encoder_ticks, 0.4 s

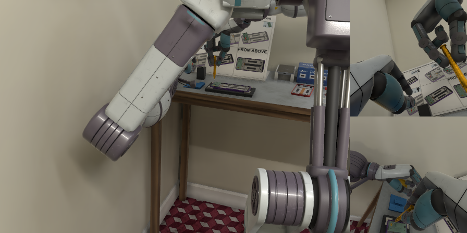R joints 116 14 -106 108 -127 45 -129, 590 259 941, 7 5 -100, 47 88 8, 0, tips 24 46 153, 26 70 155, 9 56 79. L joints 10 34 3 111 24 12 24, 673 355 903, 88 -31 -36, -41 -10 -91, 0, tips 22 -45 154, 25 -71 155, 9 -54 93. Torso joints 463. Base. Camera -817 214 1254, 92 13 -37, 15 -99 3
3372,2206,848,3282,601,2555,575,0,24,46,153,26,70,155,9,56,79,2157,2437,2082,3307,2316,2182,2318,0,22,-45,154,25,-71,155,9,-54,93,463,0,0,2048

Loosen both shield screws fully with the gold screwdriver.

3378,2208,845,3275,630,2531,541,0,27,65,147,27,51,148,9,56,79,2157,2437,2082,3307,2316,2181,2318,1,22,-45,154,24,-71,156,9,-55,93,463,0,0,2048
